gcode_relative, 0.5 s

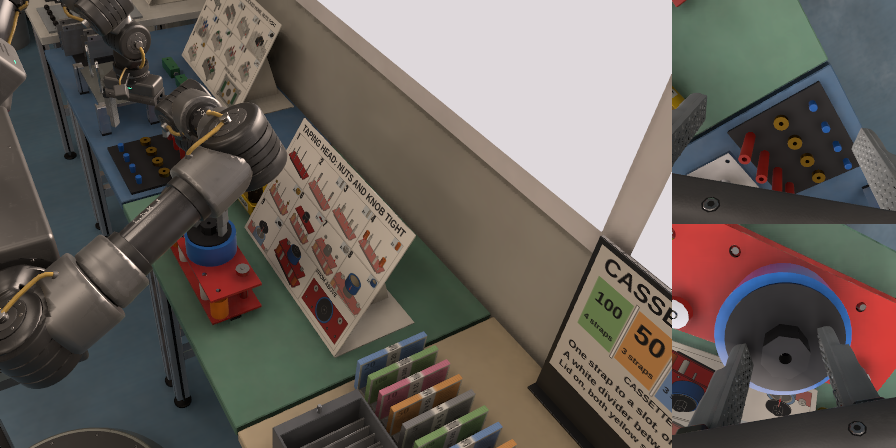R 427 72 152, 0 0 -100, -60 80 0, 50. L 384 352 232, 0 0 -100, -72 69 0, 110. Camera 106 -903 1064, 40 63 -66, 87 -49 6

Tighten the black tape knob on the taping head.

T1 G91 G1 X-41.7 Y-73.6 Z54.5 A0.0 B-0.1 C27.1 S109.7
T2 G91 G1 X-0.1 Y0.1 Z0.0
